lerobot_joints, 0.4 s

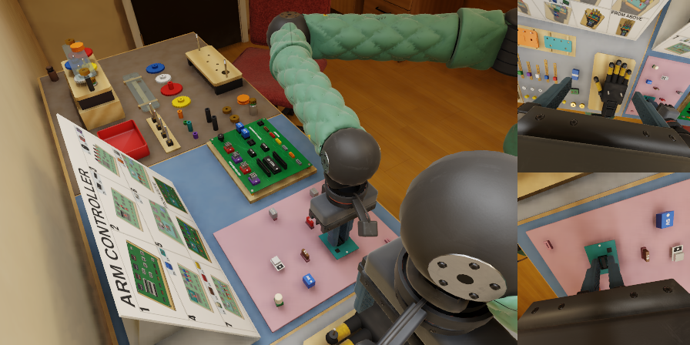R joints 90 42 -85 116 92 -94 -16, 677 -107 23, 0 0 -100, 100 0 0, 15. L joints 104 37 -83 93 -78 105 -122, 806 148 233, 0 0 -100, 0 -100 0, 110. Torso joints 453. Camera 975 213 628, -29 -65 -71, -89 46 -6
{"right_j1.pos": 89.8, "right_j2.pos": 41.9, "right_j3.pos": -84.9, "right_j4.pos": 116.3, "right_j5.pos": 91.6, "right_j6.pos": -94.2, "right_j7.pos": -15.9, "right_grip.pos": 14, "left_j1.pos": 104.3, "left_j2.pos": 36.9, "left_j3.pos": -82.8, "left_j4.pos": 92.8, "left_j5.pos": -78.0, "left_j6.pos": 104.7, "left_j7.pos": -121.9, "left_grip.pos": 100, "t1.pos": 452.6}

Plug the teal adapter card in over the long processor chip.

{"right_j1.pos": 90.9, "right_j2.pos": 43.7, "right_j3.pos": -83.5, "right_j4.pos": 116.4, "right_j5.pos": 93.4, "right_j6.pos": -95.8, "right_j7.pos": -17.3, "right_grip.pos": 8, "left_j1.pos": 104.3, "left_j2.pos": 36.9, "left_j3.pos": -82.8, "left_j4.pos": 92.8, "left_j5.pos": -77.9, "left_j6.pos": 104.7, "left_j7.pos": -121.8, "left_grip.pos": 100, "t1.pos": 452.6}
